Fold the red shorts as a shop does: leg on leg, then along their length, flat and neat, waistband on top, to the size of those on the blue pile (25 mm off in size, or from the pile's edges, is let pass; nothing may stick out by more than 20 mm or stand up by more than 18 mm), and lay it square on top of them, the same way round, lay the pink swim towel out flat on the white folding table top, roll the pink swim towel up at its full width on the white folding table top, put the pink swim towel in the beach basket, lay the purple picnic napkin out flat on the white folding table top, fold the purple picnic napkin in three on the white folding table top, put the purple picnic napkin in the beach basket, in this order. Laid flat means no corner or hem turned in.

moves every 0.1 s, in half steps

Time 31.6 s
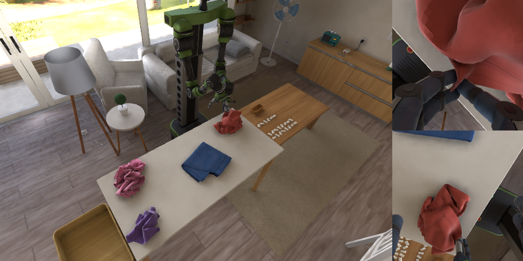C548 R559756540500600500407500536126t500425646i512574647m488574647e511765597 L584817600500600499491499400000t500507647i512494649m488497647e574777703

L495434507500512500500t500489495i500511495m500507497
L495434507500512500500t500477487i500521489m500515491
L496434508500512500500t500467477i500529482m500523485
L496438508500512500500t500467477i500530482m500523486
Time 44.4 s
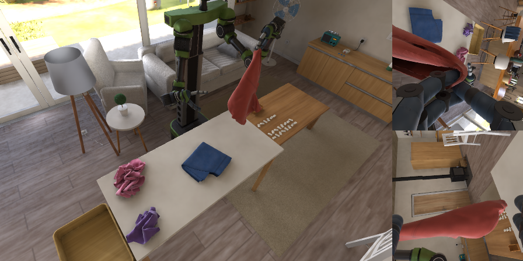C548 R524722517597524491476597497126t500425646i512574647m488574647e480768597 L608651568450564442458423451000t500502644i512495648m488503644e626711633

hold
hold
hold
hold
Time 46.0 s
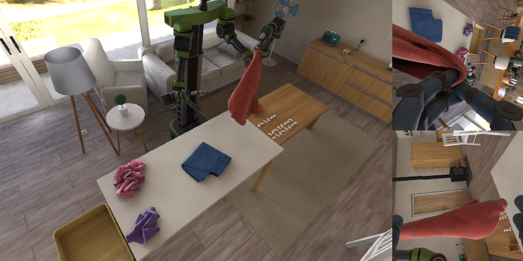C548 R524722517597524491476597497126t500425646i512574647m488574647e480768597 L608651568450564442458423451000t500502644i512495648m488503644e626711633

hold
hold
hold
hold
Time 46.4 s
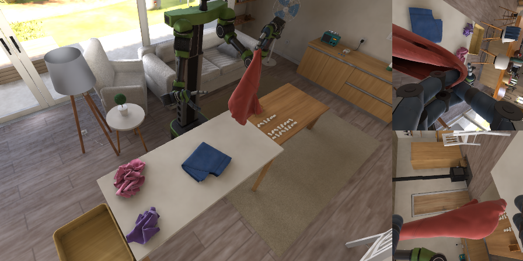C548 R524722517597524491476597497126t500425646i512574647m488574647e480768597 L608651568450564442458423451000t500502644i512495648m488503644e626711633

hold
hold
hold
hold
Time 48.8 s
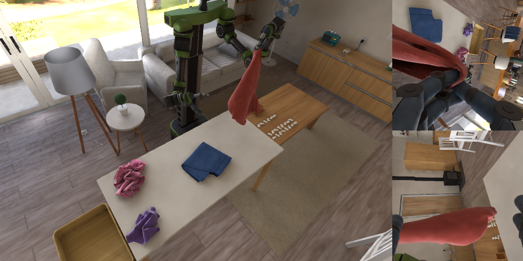C548 R529730517595529485469594485126t500425646i512574647m488574647e481769599 L608651568450564442458423451000t500502644i512495648m488503644e626711633

R547578508461500518500
R548576513460498517500
R546574517460496517500
R546572520460494517500
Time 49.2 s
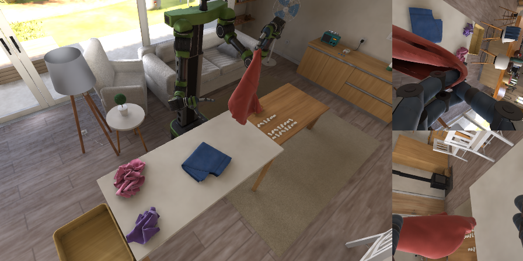C548 R536742518592534479460585465126t500425646i512574647m488574647e484771604 L608651568450564442458423451000t500502644i512495648m488503644e626711633

R544570524458492515500
R544570527458490515500
R545566531457488513500
R546564535457488511500
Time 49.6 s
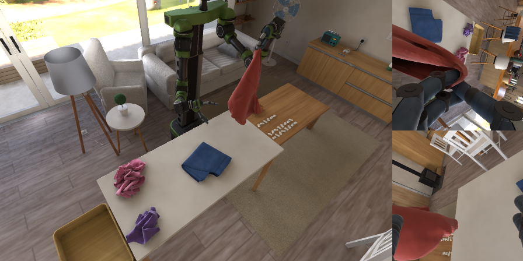C548 R544753522590536475456571444126t500425646i512574647m488574647e487772608 L608651568450564442458423451000t500502644i512495648m488503644e626711633

R544562539459486509500
R543560542459484507500
R542558546459482507500
R542556551460480504500
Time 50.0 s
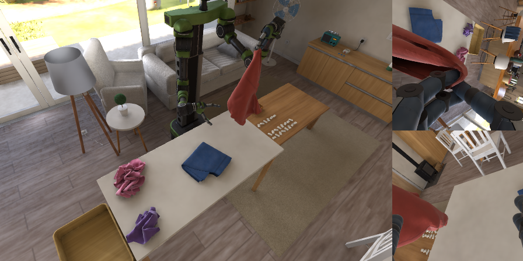C548 R550762527591534475459556428126t500425646i512574647m488574647e488774613 L608651568450564442458423451000t500502644i512495648m488503644e626711633

R539554556460478504500
R537552560460478501500
R535550564462476500500
R535548567463474499500
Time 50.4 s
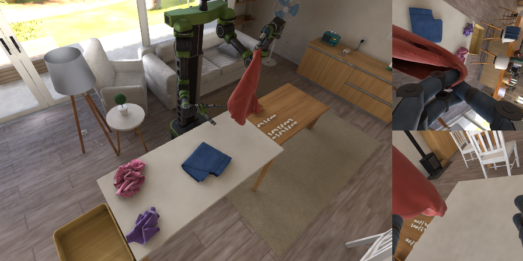C548 R557771538593529479469535412126t500425646i512574647m488574647e489775618 L608651568450564442458423451000t500502644i512495648m488503644e626711633

R534546572463472496500
R532546576463472496500
R529546582464470493500
R525542580468472492500
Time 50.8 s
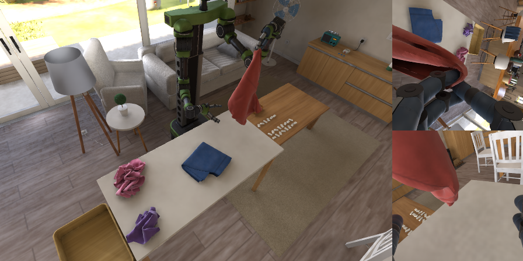C548 R563778550597523489485517403126t500425646i512574647m488574647e490776623 L608651568450564442458423451000t500502644i512495648m488503644e626711633

R516530559477478493500
R509516534
hold
hold
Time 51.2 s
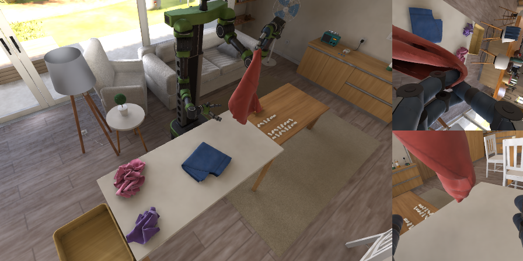C548 R564781555598520494492510401126t500425646i512574647m488574647e490776626 L608651568450564442458423451000t500502644i512495648m488503644e626711633

hold
hold
hold
R498502501
hold
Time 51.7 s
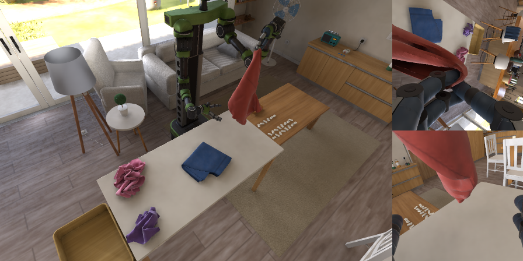C548 R564781555598520494492510401126t500425646i512574647m488574647e490776626 L608651568450564442458423451000t500502644i512495648m488503644e626711633

R497502500
hold
hold
hold
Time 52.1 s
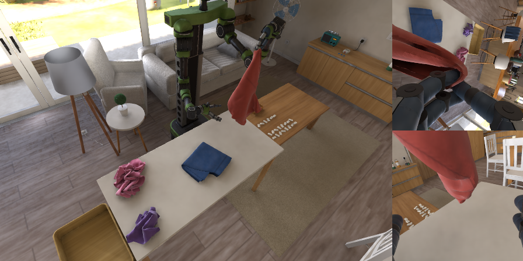C548 R564781555598520494492510401126t500425646i512574647m488574647e490776625 L608651568450564442458423451000t500502644i512495648m488503644e626711633

hold
hold
hold
hold
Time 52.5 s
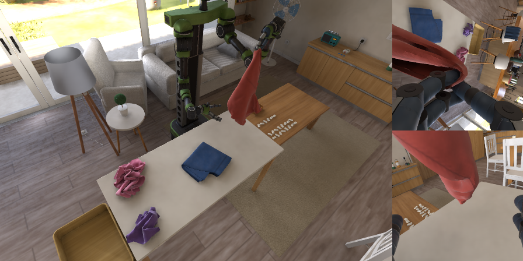C548 R564781555598520494492510401126t500425646i512574647m488574647e490776625 L608651568450564442458423451000t500502644i512495648m488503644e626711633

hold
hold
hold
hold
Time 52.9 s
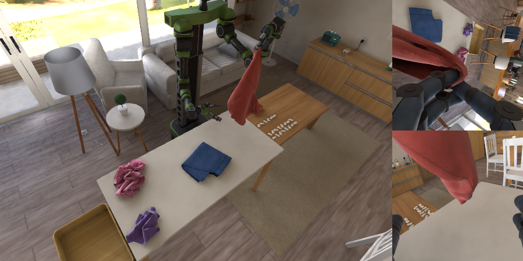C548 R564781555598520494492510401126t500425646i512574647m488574647e490776625 L608651568450564442458423451000t500502644i512495648m488503644e626711633

hold
hold
hold
hold
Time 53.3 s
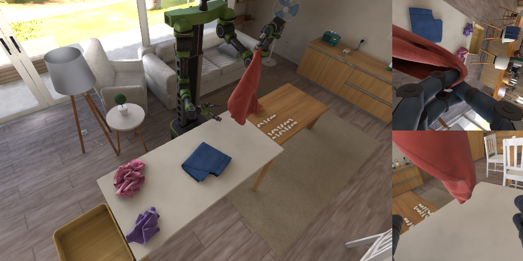C548 R564781555598520494492510401126t500425646i512574647m488574647e490776625 L608651568450564442458423451000t500502644i512495648m488503644e626711633

hold
hold
hold
hold
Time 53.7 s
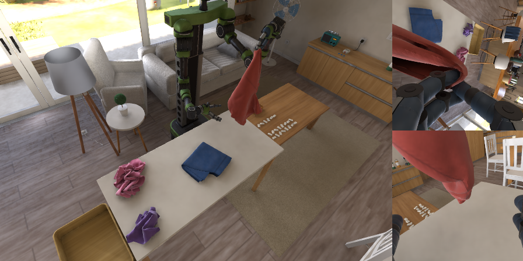C548 R564781555598520494492510401126t500425646i512574647m488574647e490776625 L608651568450564442458423451000t500502644i512495648m488503644e626711633

hold
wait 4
R524514501502506499500
R548528503503510500500
R568540502506514501500
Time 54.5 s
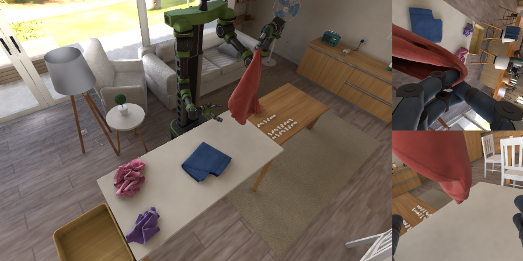C548 R568783555598520492489511401126t500425646i512574647m488574647e490776626 L608651568450564442458423451000t500502644i512495648m488503644e626711633

R574544503506516501500
R574546503506516501500
R569546504506516501500
R549532504
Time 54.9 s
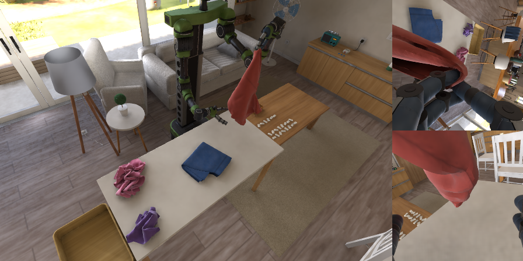C548 R579790555597521485482514403126t500425646i512574647m488574647e491776627 L608651568450564442458423451000t500502644i512495648m488503644e626711633

hold
R508508501
R501504502
hold
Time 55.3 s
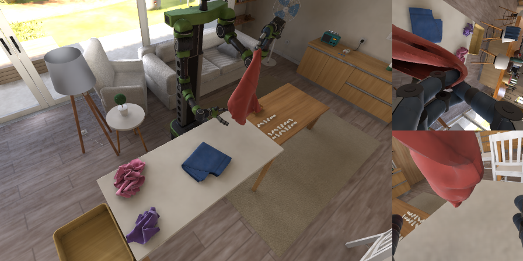C548 R582792555596521483479515403126t500425646i512574647m488574647e491776627 L608651568450564442458423451000t500502644i512495648m488503644e626711633

hold
hold
hold
hold
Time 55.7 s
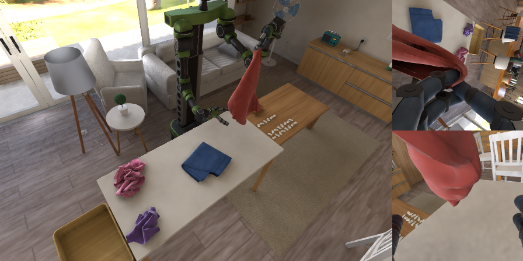C548 R582792555596521483479515403126t500425646i512574647m488574647e491776627 L608651568450564442458423451000t500502644i512495648m488503644e626711633

hold
hold
R518506501t500504500i500496500m500496500
R537512499t500510500i500491500m500491500
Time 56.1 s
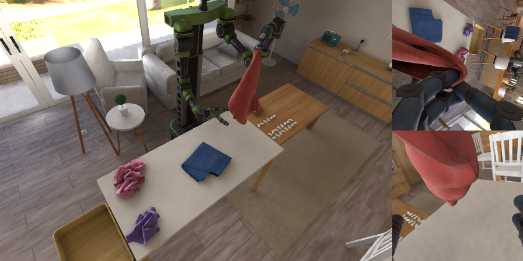C548 R584792555596521483479515403126t500427646i512571647m488571647e491776627 L608651568450564442458423451000t500502644i512495648m488503644e626711633

R554518498t500509503i500493502m500493502
R562520497t500501500i500499500m500499500
R563522496t500503499i500497499m500497499
R563520496t500500498i500498499m500498499
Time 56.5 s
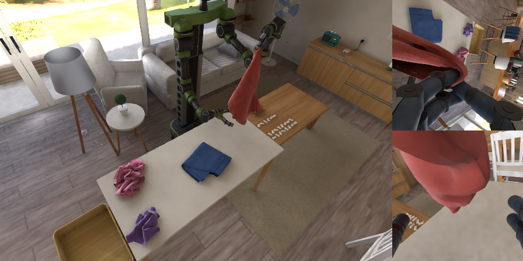C548 R594795554596521483479515403114t500434646i512565647m488565647e495775622 L608652568450564442458423451000t500502644i512495648m488503644e626711633

R562522497t500502499i500497499m500497499
R559520497500502500500t500507501i500495501m500495501
R543516499t500521502i500484502m500484502
Rt500505501i500497501m500497501
